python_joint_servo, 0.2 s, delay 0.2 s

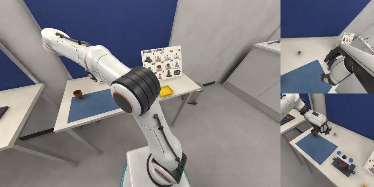R joints -39 21 69 -72 108 56, 611 276 205, 1 1 -100, 63 -78 0, 50, tips 22 31 177, 33 102 178, 9 103 178, -14 57 94, -30 56 85. Torso joints 364. Camera 20 138 592, 68 -17 -72, -25 -97 0
arm.servo_j([-0.680, 0.371, 1.203, -1.248, 1.891, 0.978])
arm.gripper.move(0.050)
arm.move_thumb(0.022, 0.031, 0.177)
arm.move_index(0.033, 0.102, 0.178)
arm.move_middle(0.009, 0.103, 0.178)
arm.move_ring(-0.014, 0.057, 0.094)
arm.move_little(-0.030, 0.056, 0.085)
torso.move(0.364)

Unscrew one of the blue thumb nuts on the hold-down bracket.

arm.servo_j([-0.597, 0.359, 1.224, -1.336, 2.068, 1.045])
arm.gripper.move(0.041)
arm.move_thumb(0.022, 0.039, 0.175)
arm.move_index(0.033, 0.098, 0.178)
arm.move_middle(0.009, 0.099, 0.177)
arm.move_ring(-0.014, 0.057, 0.091)
arm.move_little(-0.030, 0.056, 0.082)
